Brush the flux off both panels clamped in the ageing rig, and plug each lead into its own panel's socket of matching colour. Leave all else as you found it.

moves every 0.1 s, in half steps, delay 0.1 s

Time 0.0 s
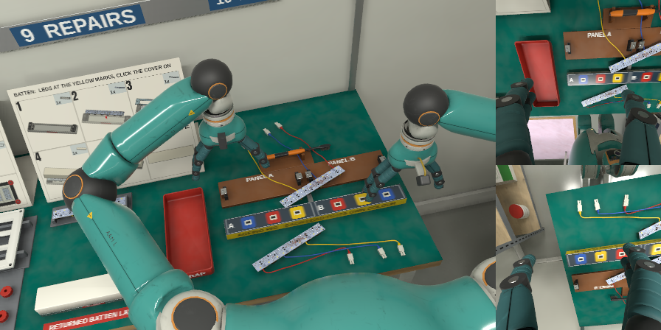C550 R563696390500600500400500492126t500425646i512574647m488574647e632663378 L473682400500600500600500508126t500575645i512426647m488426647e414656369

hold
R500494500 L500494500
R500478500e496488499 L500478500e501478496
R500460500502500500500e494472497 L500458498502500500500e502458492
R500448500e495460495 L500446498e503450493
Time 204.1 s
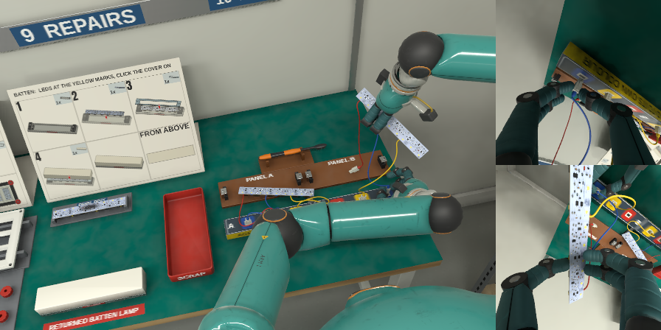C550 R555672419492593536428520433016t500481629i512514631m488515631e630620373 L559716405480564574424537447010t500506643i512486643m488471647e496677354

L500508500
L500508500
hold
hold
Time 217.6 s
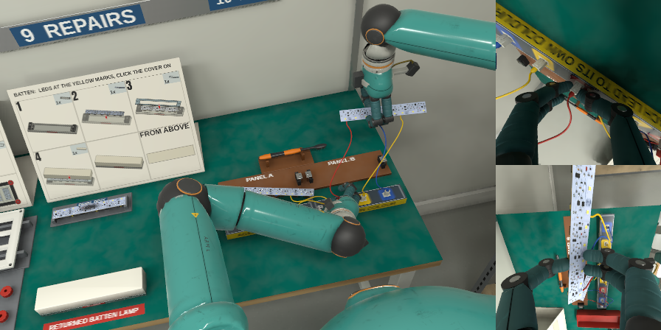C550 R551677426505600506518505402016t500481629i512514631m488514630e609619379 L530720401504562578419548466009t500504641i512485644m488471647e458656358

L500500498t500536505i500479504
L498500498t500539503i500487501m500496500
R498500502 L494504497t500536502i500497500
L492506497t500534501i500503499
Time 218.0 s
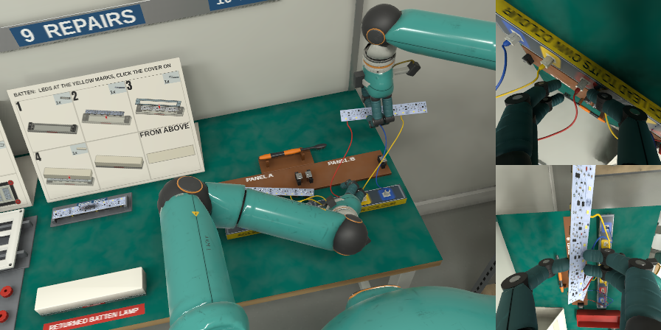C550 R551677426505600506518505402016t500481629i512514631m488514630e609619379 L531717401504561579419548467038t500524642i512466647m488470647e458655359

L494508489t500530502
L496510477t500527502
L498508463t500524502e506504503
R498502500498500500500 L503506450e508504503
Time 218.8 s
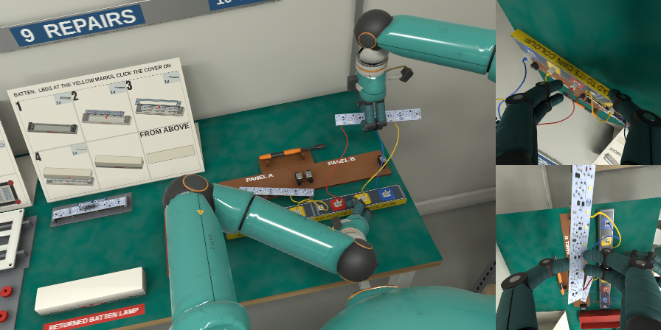C550 R548683426505600500511500401016t500481629i512514631m488514630e606622380 L532714384505563578418547468068t500555646i512469647m488470647e461655359

R462578509482526501500 L459462478498530502500t500480499
R462578509482524501500 L451458489498534502500t500488499
R466578508482524501500 L448458493498536502500e396422447
R473576505484522501500 L456462494500536502500e424388448
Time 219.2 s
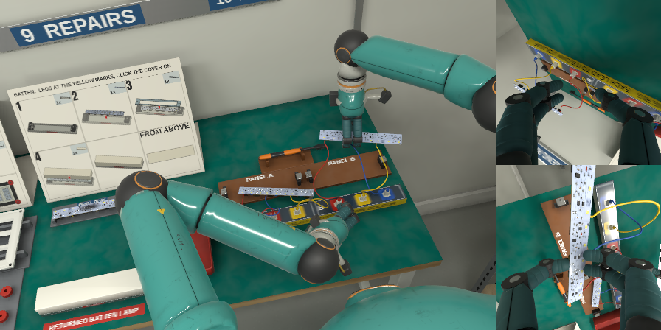C550 R540700428503599484492484402016t500481629i512514631m488514630e592634383 L523705379522564574412546487046t500533646i512469647m488470647e444645354

R485552503492512501500 L483474491500528498500e498358475
R496526501 L497486491498516498500e563340497
R502518502 L482490501497506504500e593344492
R500516502 L475490504497504504500e584378483
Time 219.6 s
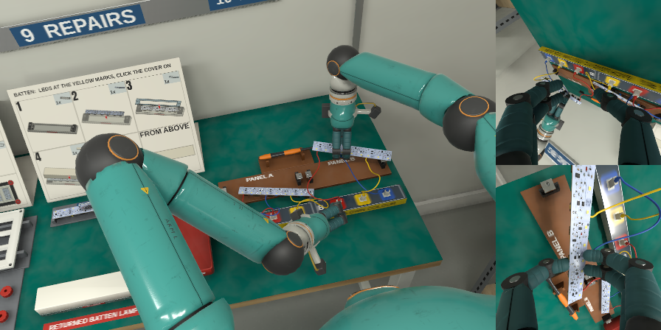C550 R537710428501598478485479404016t500481629i512514631m488514630e582643382 L519700377535564569411546503045t500532646i512469647m488470647e442616348

R496512499 L481490503500506502500e574410483
R498520498 L482496499498506502500e566432483
R499512504 L486488501498506502500e532452479
R500514502i500497498m500495497 L488490500500506502500e499476484
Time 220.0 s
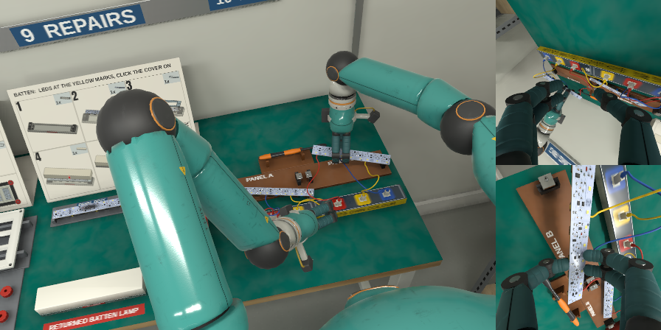C550 R537713429501598479485479403016t500481629i512514631m488514630e581645382 L514698378538565566411545507045t500532646i512469647m488470647e458594344

R498518500 L486490500500508502500e479488482
R498532500 L474480497498518502500e419494455
R500542500 L460466495498528502500e365506423
R498540498 L459470493500528502500e376516421
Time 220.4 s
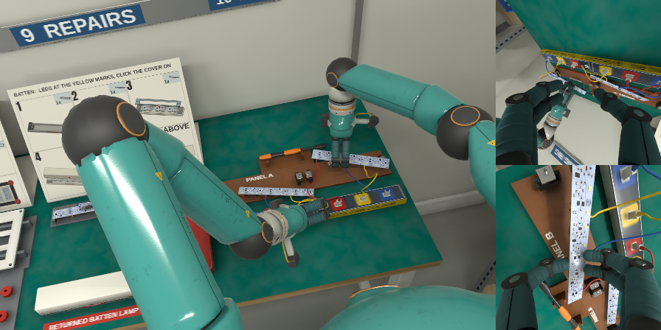C550 R537719429501598479485479403016t500481629i512514630m488514630e579648381 L510694377544566561412544516045t500532646i512469647m488470647e450591338

R498522500 L470474497500522502500e420514437
R502518500 L486488498
R502510502 L498494500500504500500
hold
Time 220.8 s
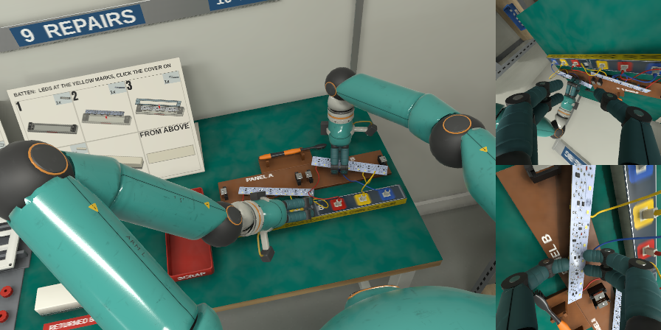C550 R536724429501598479485479403016t500481629i512514630m488514630e577652381 L505689376551567555414543527045t500532646i512469647m488470647e431593324

hold
hold
hold
hold
R502502500
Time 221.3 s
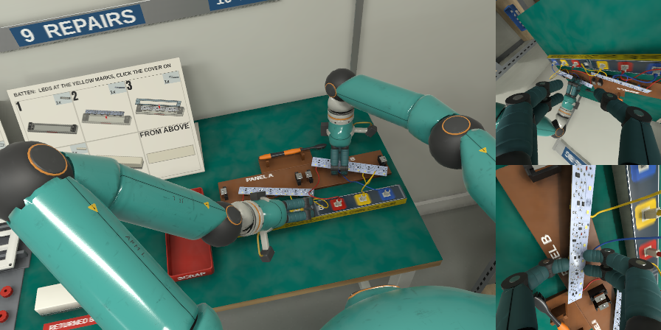C550 R536724428501598479485479403016t500481629i512514630m488514630e577652380 L505689376551566555414543528045t500532646i512469647m488470647e431593324

R502504500
R500506500
hold
R500502500
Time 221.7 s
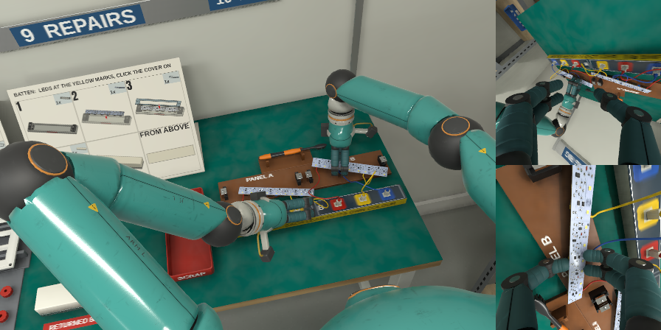C550 R537725429501598479485479403016t500481629i512514630m488514630e577653380 L505689376551566555414543527045t500532646i512469647m488470647e431593324

R500502500
hold
R500500500
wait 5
Rm500496498
Rt500501500i500499499m500498499
Rt500499500i500501500m500501500
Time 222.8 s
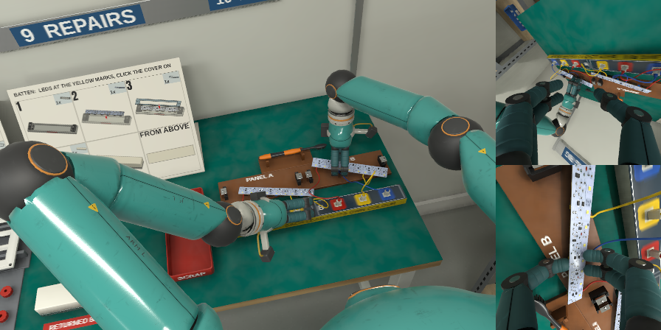C550 R537725429501598479485479403016t500481629i512514630m488514630e577653380 L505689376551567555414543527045t500532646i512469647m488470647e431593324

Rt500498500i500502500m500502500
Rt500497500i500503500m500503500
Rt500496500i500504500m500504500
Rt500492501i500511500m500510500
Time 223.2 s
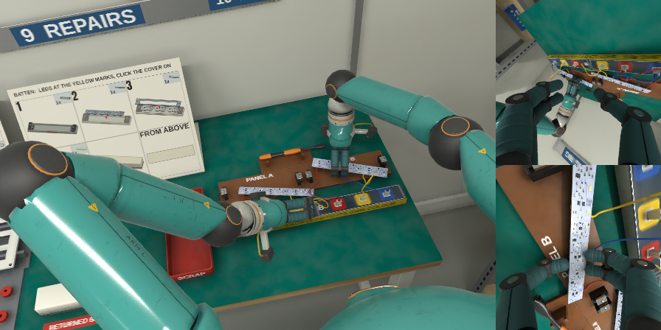C550 R537725429501598479485479403021t500479630i512516630m488516630e577653380 L505689376551566555414543527045t500532646i512469647m488470647e431593324

Rt500494500
Ri500507500
Rt500498501
Rt500499500
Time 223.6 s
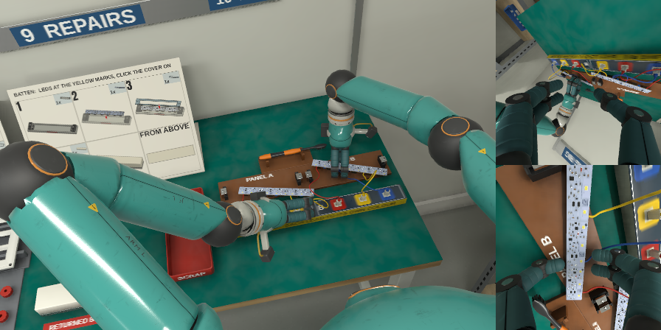C550 R537725429501598479485479403036t500472630i512526631m488526630e577653380 L505689376551566555414543527045t500532646i512469647m488470647e431593324

Rt500500501
Rt500500499
hold
Rt500501499
Rt500501500
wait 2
R500496502
R499486504
R499468504
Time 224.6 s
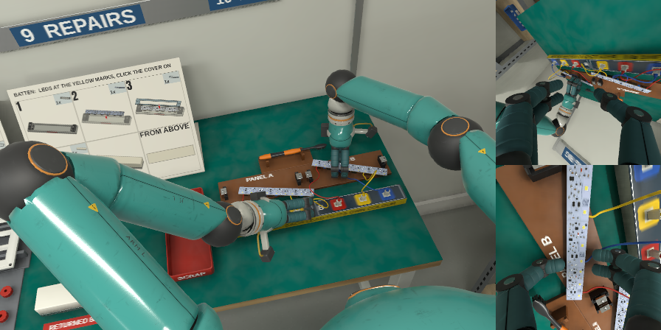C550 R537725429501598479485479403036t500473629i512526631m488526630e577653380 L505689376551567555414543527045t500532646i512469647m488470647e431593324

R502448502
R502430500
R503418496
R508416491502500498500
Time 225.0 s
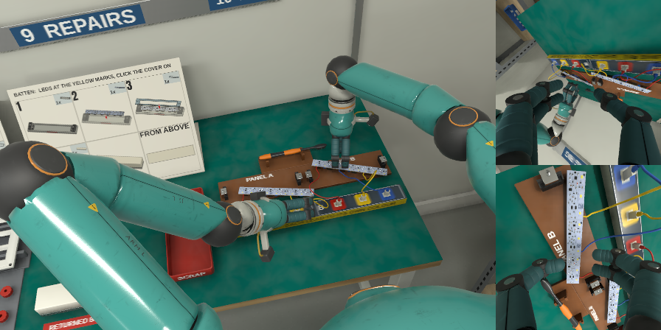C550 R537714429501598479485479403036t500473629i512526631m488526630e579647381 L505689376551566555414543527045t500532646i512469647m488470647e431593324

R515420484510498500500e565436510
R522430480518496501500
R529442475524496500500
R532446469528494501500
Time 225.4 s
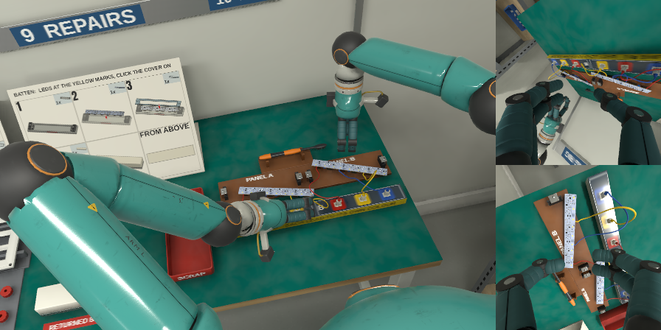C550 R540697426501599487486487402036t500473629i512526631m488526630e593633383 L504689376551566555414543527045t500532646i512469647m488470647e431593324

R535446466530492501500
R532450467526492501500
R525462476520494500500e550462481
R515478484512496500500
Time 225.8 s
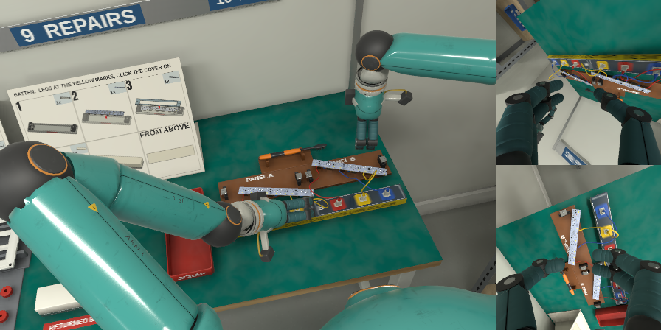C550 R547685420501600510491510401036t500473629i512526631m488526630e612623379 L505689376551566555414543528045t500532646i512469647m488470647e431593324

R507492493504498499500
R502498500
hold
hold
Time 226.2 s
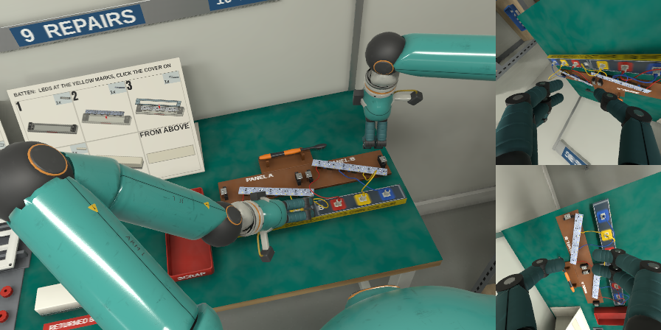C550 R549682418501599516493516402036t500473629i512526631m488526630e616619378 L505689376551566555414543527045t500532646i512469647m488470647e431593324

hold
hold
hold
hold
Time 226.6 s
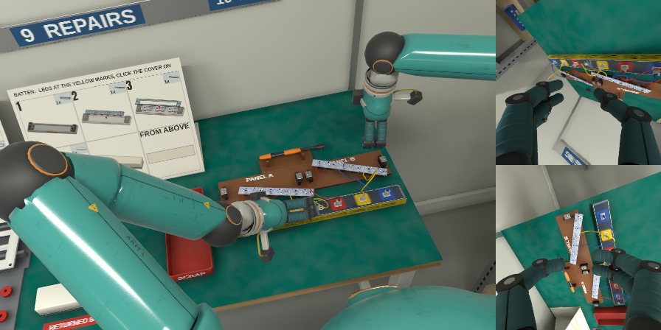C550 R549682418501599515493516401036t500473629i512526631m488526630e616619378 L505689376551566555414543527045t500532646i512469647m488470647e431593324

hold
hold
hold
hold
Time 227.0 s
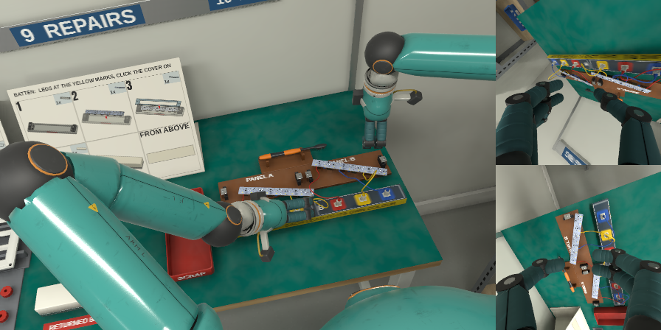C550 R549682418501599515493515401036t500473629i512526631m488526630e616619378 L505689376551566555414543527045t500532646i512469647m488470647e431593324

done
